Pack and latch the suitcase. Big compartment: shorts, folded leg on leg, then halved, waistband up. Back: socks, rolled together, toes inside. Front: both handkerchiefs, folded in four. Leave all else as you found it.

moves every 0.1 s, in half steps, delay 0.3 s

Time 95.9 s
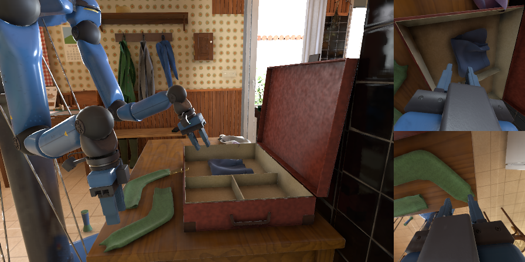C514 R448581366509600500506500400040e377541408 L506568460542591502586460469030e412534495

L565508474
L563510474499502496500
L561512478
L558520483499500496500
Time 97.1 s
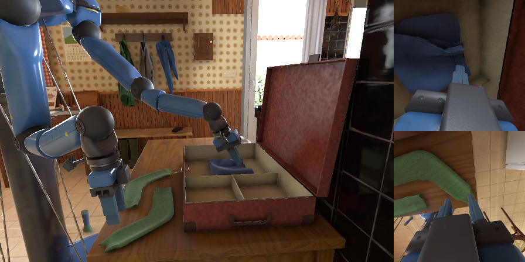C514 R448581366509600500506500400040e377541408 L540583452546589502584456469000e443510483

L499502508
L501504518
L502506524
L504506526
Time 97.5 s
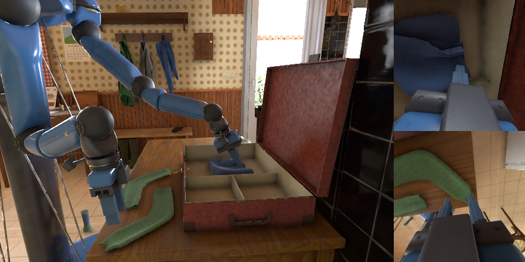C514 R448581366509600501506500400040e377541408 L540584452547588502584456469000e443509482

L504508528
L503508530
L503508530
L502506528
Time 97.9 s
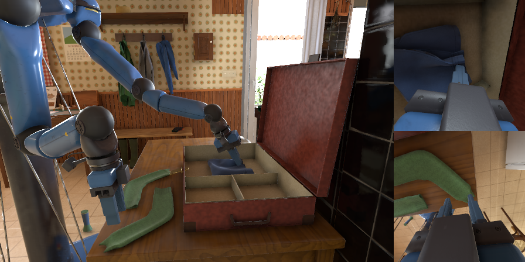C514 R448581366509600500506500400040e377541408 L541585457547588502584456469000e442511485

L501506522
L500506514
L501502508
hold
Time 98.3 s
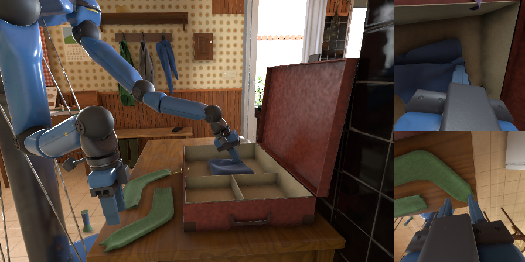C514 R448581366509600500506500400040e377541408 L541587464547588502584456469000e442513488

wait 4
L500500500
L500502500
hold
hold
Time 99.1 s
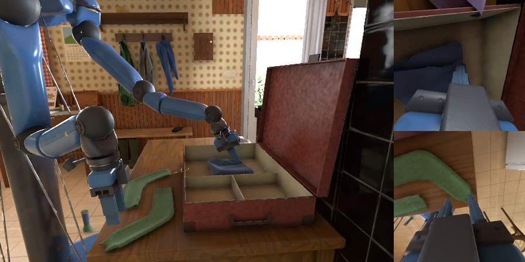C514 R448581366509600500506500400040e377541408 L541587465547588502584456469000e442513490

L502502500
hold
hold
hold
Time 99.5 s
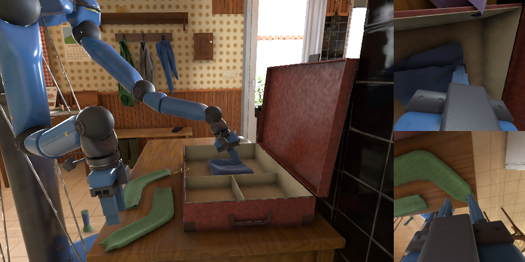C514 R448581366509600500506500400040e377541408 L542588465547588502584456469000e442513489

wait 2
L500502500
hold
L502502500
L502502500
L502502502
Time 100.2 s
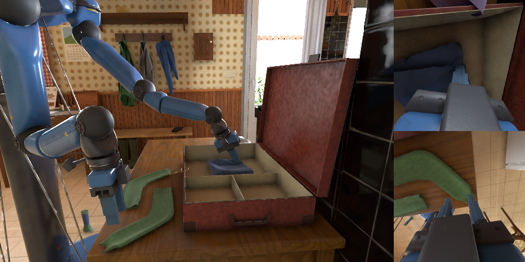C514 R448581366509600500506500400040e377541408 L542588465547588502584456469000e443512489

hold
L502502500
hold
hold
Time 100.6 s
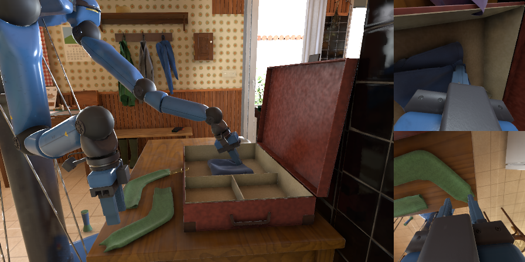C514 R448581366509600500506500400040e377541408 L542589465547589502584456469000e443511489

L500502500
hold
hold
hold
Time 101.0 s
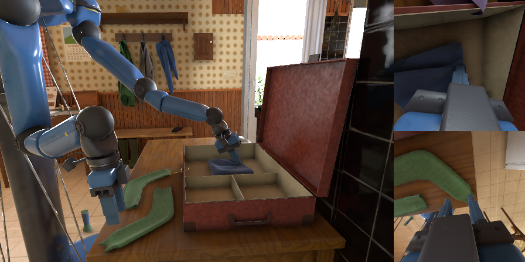C514 R448581366509600500506500400040e377541408 L542589465547588502584456469000e444511489

L492480501500500500520
L484456500
L476436500
L471428498500502500500
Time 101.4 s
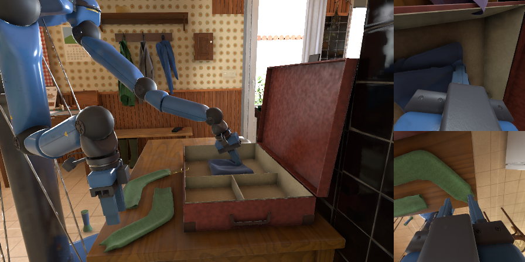C514 R448581366509600500506500400040e377541408 L542589465547589502584456469000e444510489

L463444498503510504500
L459464498507518507500
L455480499509522509500
L453486497509526509500
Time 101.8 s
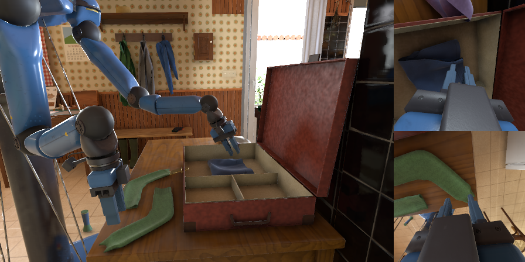C514 R448581366509600501506500400040e377541408 L537575465547589501584456467020e435520491

L451488497509528509500
L451486497509528509500
L451488499510526511500
L451488499510526511500
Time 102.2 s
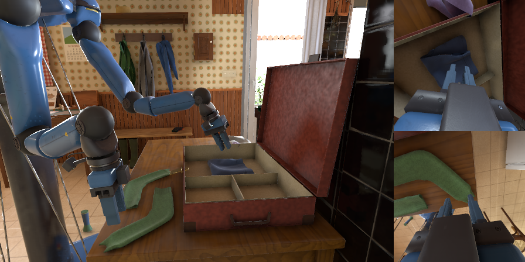C514 R448581366509600501506500400040e377541408 L527571464541591499579464450020e429525493

L451488499510526511500
L453488499509526509500
L453488499509528509500
L451488499510528511500
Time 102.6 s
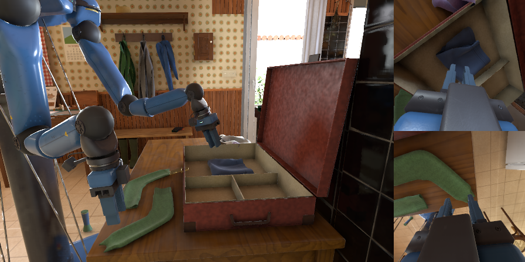C514 R448581366509600500506500400040e377541408 L516568464534594498569474433020e423529494

L451488499510526511500
L453488499509526509500
L451488499509526509500
L451488499509526509500
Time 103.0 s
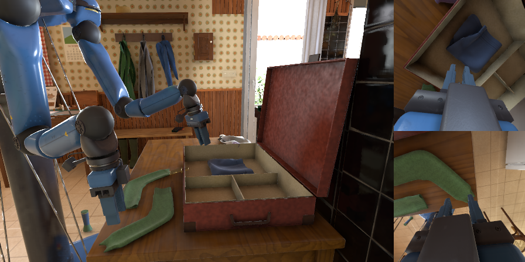C514 R448581366509600500506500400040e377541408 L505565464527596498555483418020e419531495

L459496498507528507500
L467504495505528505500
L469506493505528505500
L469508493503530504500
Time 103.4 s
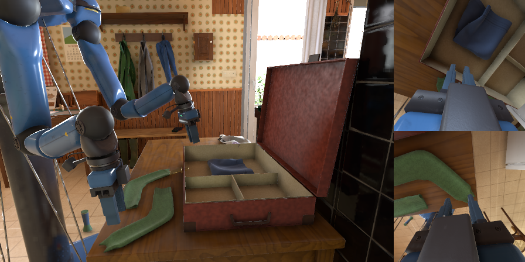C514 R448581366509600500506500400040e377541408 L495563463521598500537492408020e415533495

L471508494503530504500
L471510494503528504500
L471510494503528504500
L471508494502530502500
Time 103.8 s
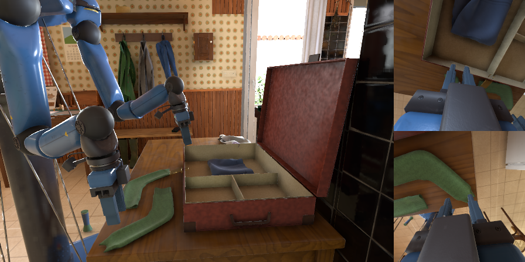C514 R448581366509600501506500400040e377541408 L488564462518598498516495401020e410535496

L469508495502530502500
L469510495503530504500
L471510494503528504500
L471508494503528504500
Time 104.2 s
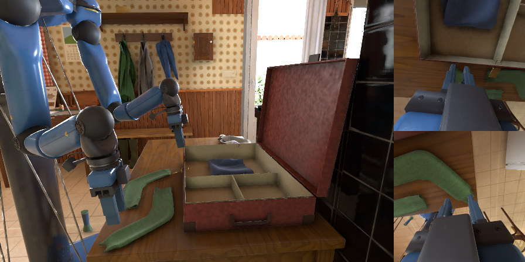C514 R448581366509600500506500400040e377541408 L482567460516599497493498400020e406537498

L471508494503530504500
L471510494503530504500
L471510494502528502500
L469510495502530502500
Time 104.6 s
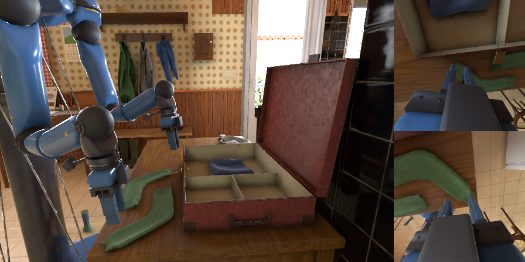C514 R448581366509600500506500400040e377541408 L475569459512599496471499404020e402538499

L469510495503530504500
L471510494503528504500
L471512494503528504500
L473522496503526504500
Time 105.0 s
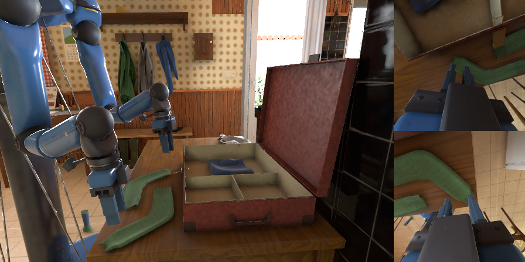C514 R448581366509600500506500400040e377541408 L468571458509599495450500413020e398539500

L485546496505520507500
L496570499507514509500
L500564500507510507500
L500544500505506505500
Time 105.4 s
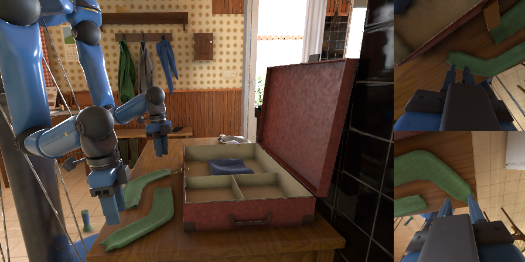C514 R448581366509600500506500400040e377541408 L462575456505600496434500425020e395540502

L500522500
hold
hold
hold
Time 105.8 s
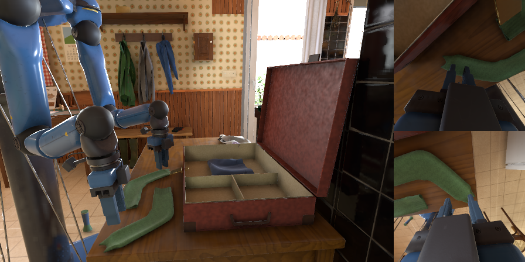C514 R448581366509600500506500400040e377541408 L462588456500600500429500430020e396540501

L500510502
L500520502
L498524500
L498522498
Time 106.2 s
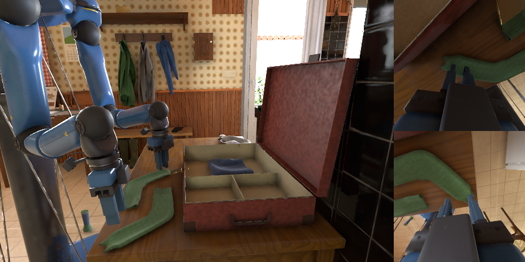C514 R448581366509600500506500400040e377541408 L462588456500600500429500430020e396540501

L498514500
L500504500
hold
hold
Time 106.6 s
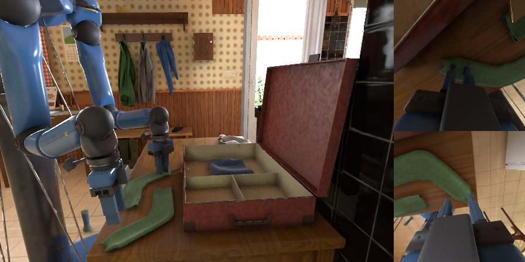C514 R448581366509600500506500400040e377541408 L462593456500600500429500430020e395540501

hold
hold
hold
L500498498
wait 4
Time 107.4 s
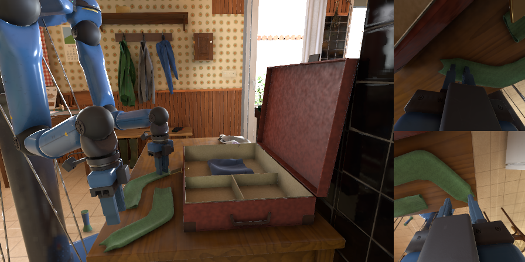C514 R448581366509600500506500400040e377541408 L462593456500600500429500430020e395540501

L500502500
hold
L500502500
hold
L500502500
hold
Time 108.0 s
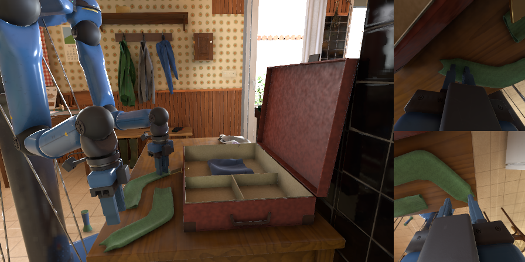C514 R448581366509600500506500400040e377541408 L462594456500600500429500430020e395540501

hold
hold
L501500508
L501502522502498500500
L502502536
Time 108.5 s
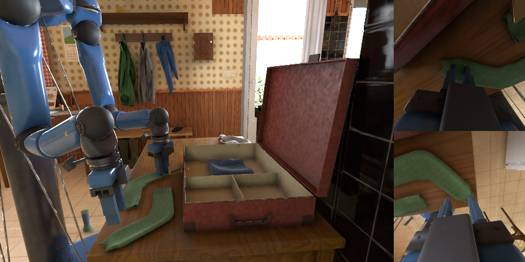C514 R448581366509600500506500400040e377541408 L462594456500600500429500430020e396540501

L501502548500496500500
L500502555500494500500
L500502555500494500500
L500502555500496500500
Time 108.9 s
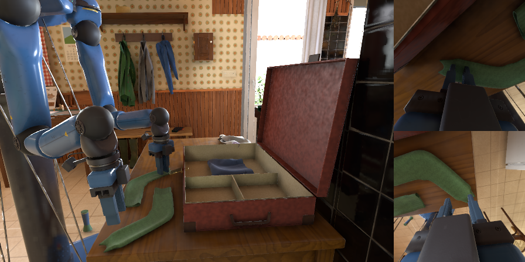C514 R448581366509600501506500400040e377541408 L462594460500600501430501429020e394540503

L503502556500496500500
L503502556502494502500
L503502556502494500500
L501502557502494500500
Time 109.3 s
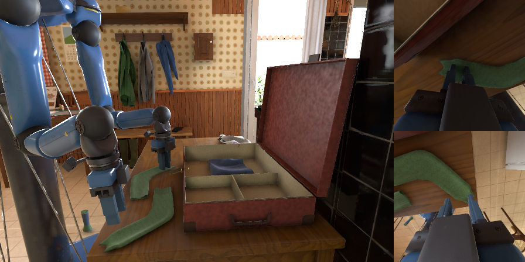C514 R448581366509600501506500400040e377541408 L463594472500600500433500426020e390541507

L500502555
L502502554500496500500
L503502556500494500500
L503502556502494500500
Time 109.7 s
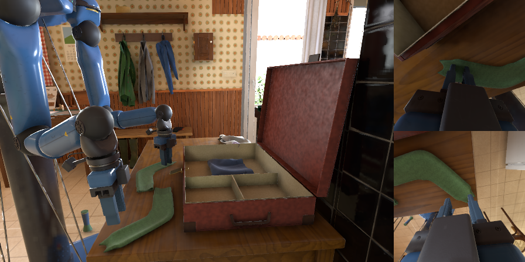C514 R448581366509600501506500400040e377541408 L463594485500600501436500423020e387542509

L503502556502494500500
L503502556502494500500
L503502556502496500500
L502502554500496500500
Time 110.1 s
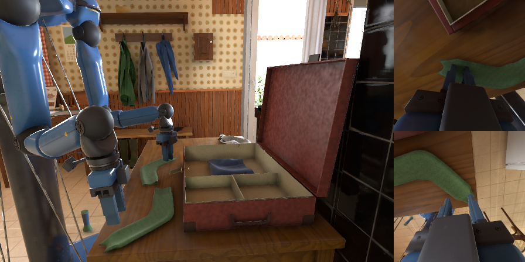C514 R448581366509600501506500400040e377541408 L463595497500600500439500421020e385542511

L502502554500494500500
L503502556502494500500
L503502556502494500500
L503502556
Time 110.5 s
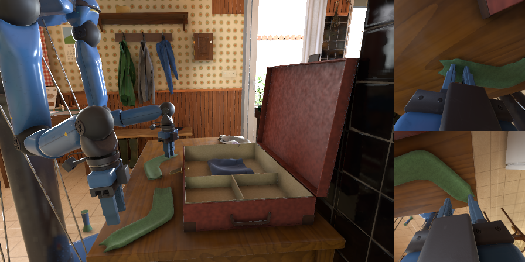C514 R448581366509600501506500400040e377541408 L463594509500600500442500419020e384542512

L503502556502496500500
L501502548502494500500
L502500536
L502500524
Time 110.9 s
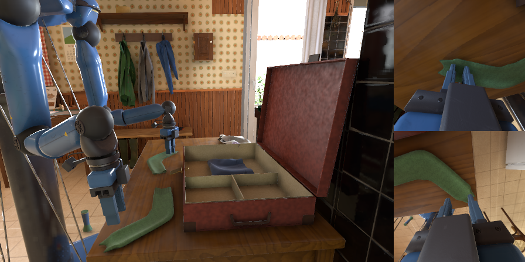C514 R448581366509600501506500400040e377541408 L464595521500600500445500416020e384542512

hold
hold
hold
R500502498500508502490 L502496502
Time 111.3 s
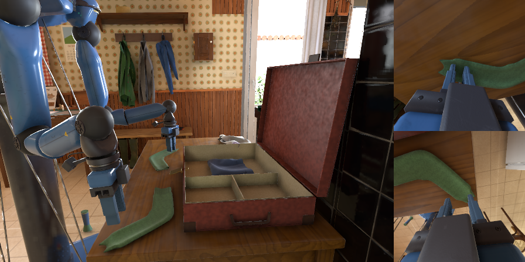C514 R448581366509600501506500400040e377541408 L464594529500600501447501415020e385542513

R499506496501516504500 L501488504
R497510494501522506500 L501480506500498500500
R497510492501526506500 L501476506
R497510492501528508500 L501476508
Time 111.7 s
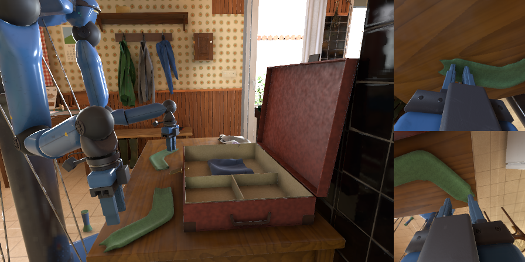C514 R448581366508600500504500400040e378542408 L464594530500600501447501415020e386542513

R497512492501528508500 L500476512500500502500
R499512494501526506500 L502478524
R499514496501524504500 L504482540
R500512498500524502500 L505488558
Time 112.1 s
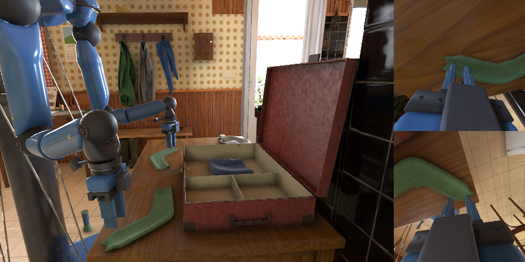C514 R447583365503600500485501401030e380542407 L464589531500600501448501415020e386542513

R500512500500524500500 L507490570
R500514500500524500500 L507490572
R498514500500522500500 L507490570500500500500
R500514500498522500500 L507490572
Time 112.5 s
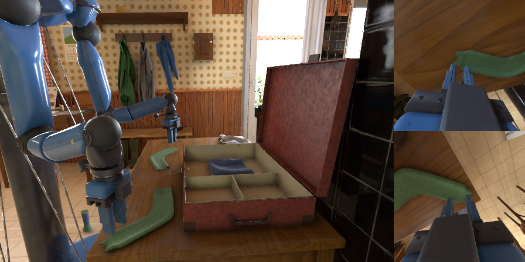C514 R447586364500600500466500406030e381542406 L465586540499600501448500415020e390541515

R500514500500524500500 L507490572
R500514500500524498500 L507490572
R500514500500522498500 L509490573
R498516500500522500500 L509490573
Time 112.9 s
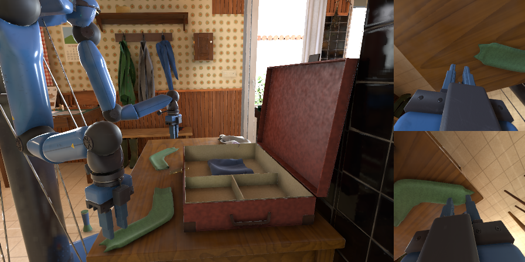C514 R447590364500600500450500414030e380542407 L466583556499600500448500415020e396540520

R500514500500522500500 L507490572
R500510500500518500500 L505492556
R500508500500512500500 L504494538
R500504500500506500500 L503496518
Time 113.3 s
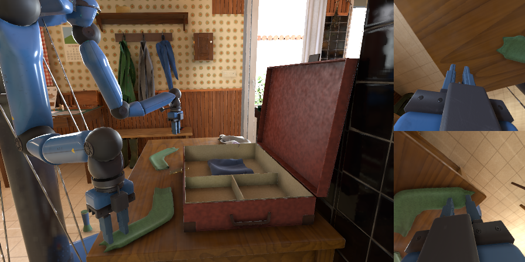C514 R447593364500600500435500424030e380542407 L468581572499600500448500415020e403537528

hold
hold
hold
hold
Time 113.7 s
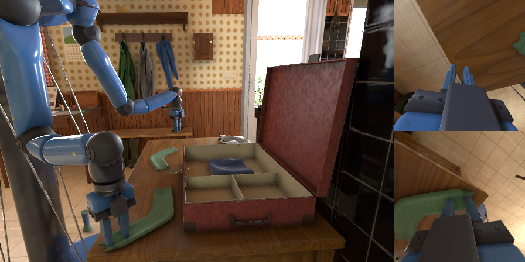C514 R447595364500600500428500431030e380542407 L468580581499600501448500415020e406535533

R500500500
R500502500
hold
R498502500
R498504500
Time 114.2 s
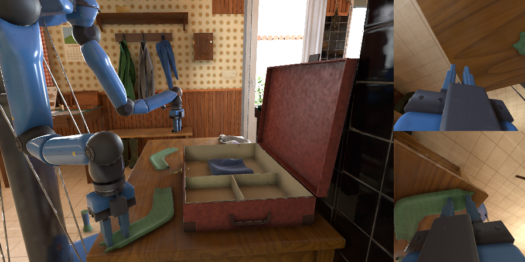C514 R447595364500600500428500431030e380542407 L468580581499600501448500415020e406535533

R500504500
hold
R500504500
hold
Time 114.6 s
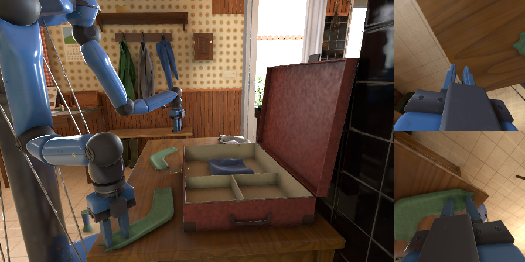C514 R447595364500600500428500431031e380542407 L468580581499600501448500415020e406535533

hold
R500502500500500500490
R500502500500500500490
R500502500500500500490
R500502500500500502490
R498504500500500502490
R498504500500500500492
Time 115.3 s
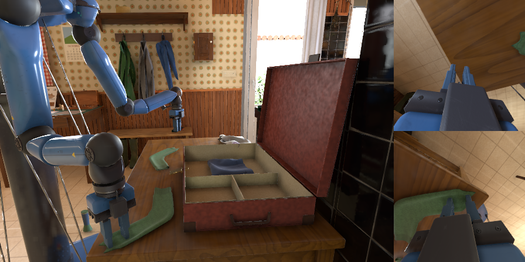C514 R447596364501600500428500431026e380542407 L468580581499600501448500415020e406535533

R498502500500500500494
hold
hold
hold
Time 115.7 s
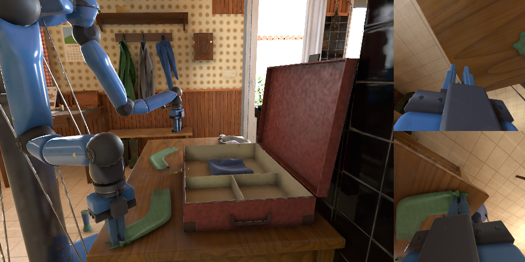C514 R447596364500600500428500431007e380542407 L468580581499600501448500415020e406535533

hold
hold
hold
hold
R500504500
hold
hold
hold
R498502500
hold
hold
hold
hold
R500504500
hold
hold
hold
R500502500
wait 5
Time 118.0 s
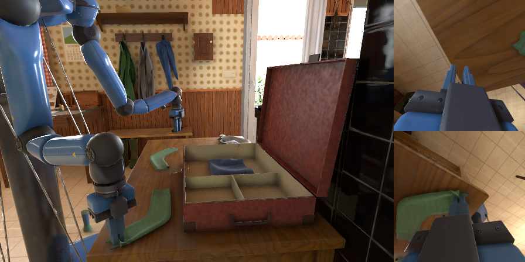C514 R447596364500600500428500431004e380542407 L468580581499600501448500415020e406535533

hold
R498504500
hold
R500502500
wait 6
R500504500
hold
hold
R498502500
hold
R500504500
hold
hold
hold
R500500500 L500496500
R500492500e500488500 L500488500e500488500
